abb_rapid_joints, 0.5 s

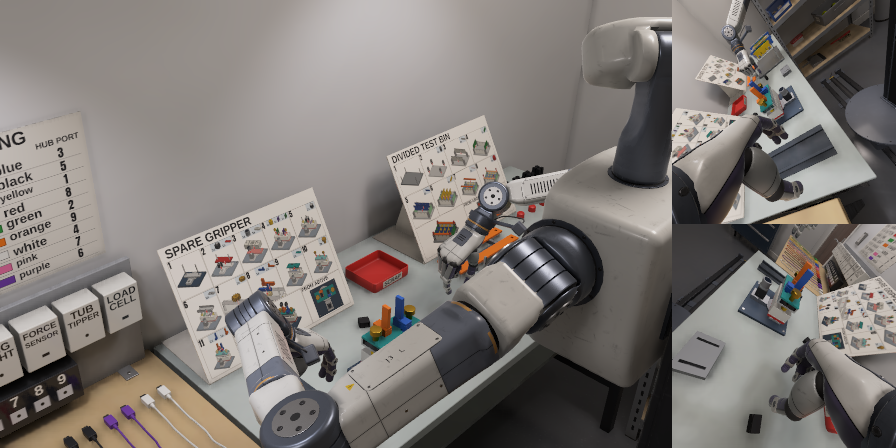R joints 50 56 -75 88 102 -49 -62, 499 -242 82, 0 -1 -100, 21 98 -1, 24, tips 15 19 124, 16 74 125, 6 43 74, -10 40 66, -21 39 59. L joints 25 71 -41 107 103 -64 -66, 415 297 168, 0 0 -100, -8 100 0, 67, tips 15 -6 124, 24 -88 126, 7 -88 126, -10 -40 66, -22 -39 59. Torso joints 817. Base. Camera -325 947 1059, 63 -60 -50, -69 -72 0
T_ROB_R: MoveAbsJ [50.4,55.8,-75.5,88.4,102.2,-48.6,-62.4], vmax, fine, tool0;
T_ROB_R: g_MoveTo 24.2;
T_ROB_R: Set_thumb [14.9,19.5,124.4];
T_ROB_R: Set_index [15.6,73.9,125.0];
T_ROB_R: Set_middle [6.1,43.4,74.2];
T_ROB_R: Set_ring [-9.6,40.5,66.1];
T_ROB_R: Set_little [-21.4,38.8,59.3];
T_ROB_L: MoveAbsJ [25.5,70.9,-40.8,107.5,103.0,-63.7,-65.9], vmax, fine, tool0;
T_ROB_L: g_MoveTo 67.2;
T_ROB_L: Set_thumb [15.0,-5.8,124.3];
T_ROB_L: Set_index [24.0,-87.9,125.5];
T_ROB_L: Set_middle [6.7,-88.1,125.6];
T_ROB_L: Set_ring [-9.7,-40.5,65.7];
T_ROB_L: Set_little [-21.7,-38.7,59.3];
Set_torso [817.0];
Set_base [0.0,0.0,0.0];

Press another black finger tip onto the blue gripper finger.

T_ROB_R: MoveAbsJ [48.5,52.1,-72.4,72.1,111.3,-63.8,-92.8], vmax, fine, tool0;
T_ROB_R: g_MoveTo 24.3;
T_ROB_R: Set_thumb [15.2,19.2,124.8];
T_ROB_R: Set_index [15.5,73.6,125.0];
T_ROB_R: Set_middle [6.2,43.3,73.8];
T_ROB_R: Set_ring [-9.7,40.5,66.2];
T_ROB_R: Set_little [-21.2,38.6,59.5];
T_ROB_L: g_MoveTo 67.3;
T_ROB_L: Set_thumb [15.1,-5.9,124.4];
T_ROB_L: Set_index [23.9,-88.3,125.5];
T_ROB_L: Set_middle [6.6,-88.6,125.6];
T_ROB_L: Set_ring [-9.8,-40.5,65.9];
T_ROB_L: Set_little [-21.5,-38.7,59.3];
